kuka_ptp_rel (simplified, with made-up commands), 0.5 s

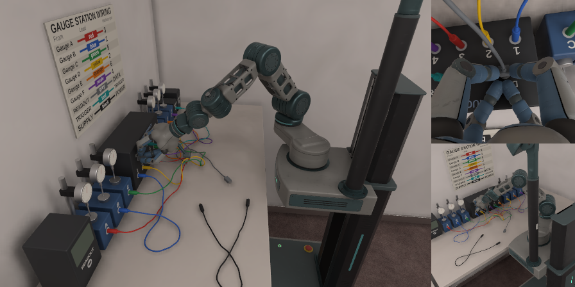R joints 65 -108 35 96 31 6 -12, 658 106 984, 78 2 -63, 48 63 61, 9, tips 0 -20 156, 24 0 157, 0 8 152, -11 0 153. Torso joints 593. Base. Camera 287 956 1566, 11 -85 -52, -99 -13 0

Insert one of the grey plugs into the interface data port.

PTP_REL {A1 1.86, A2 -4.02, A3 -4.08, A4 4.28, A5 1.40, A6 0.17, A7 0.76}
GRIP(18.1)
SET_thumb({thumb_x 0.0, thumb_y -6.9, thumb_z 1.2})
SET_index({index_x 7.7, index_y 0.0, index_z 0.7})
SET_middle({middle_x 0.0, middle_y 6.2, middle_z 1.8})
SET_ring({ring_x -5.9, ring_y 0.0, ring_z 1.4})
SET_base({forward 0.3, left 0.0, turn_left -0.05})
